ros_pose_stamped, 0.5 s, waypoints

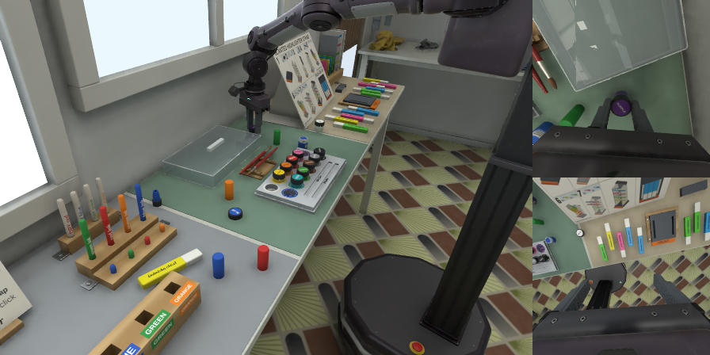R 406 -180 358, 0 0 -100, 11 -99 0, 110. L 621 219 36, 0 0 -100, 98 -20 0, 34. Base. Camera -118 1073 529, 53 -67 -52, -77 -64 4
right_pose: {position: {x: 0.4059, y: -0.1799, z: 0.3575}, orientation: {x: 0.998, y: 0.055, z: 0.001, w: 0.001}}
right_gripper: {position: 0.1100}
left_pose: {position: {x: 0.6213, y: 0.2187, z: 0.0364}, orientation: {x: -0.776, y: -0.631, z: 0.001, w: 0.000}}
left_gripper: {position: 0.0341}
base: {forward: 0.0000, left: 0.0000, turn_left: 0.000}

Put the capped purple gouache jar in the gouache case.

right_pose: {position: {x: 0.4059, y: -0.1799, z: 0.3575}, orientation: {x: 0.998, y: 0.055, z: 0.001, w: 0.002}}
left_pose: {position: {x: 0.6195, y: 0.2196, z: 0.0373}, orientation: {x: -0.776, y: -0.631, z: 0.001, w: 0.000}}
left_gripper: {position: 0.0288}
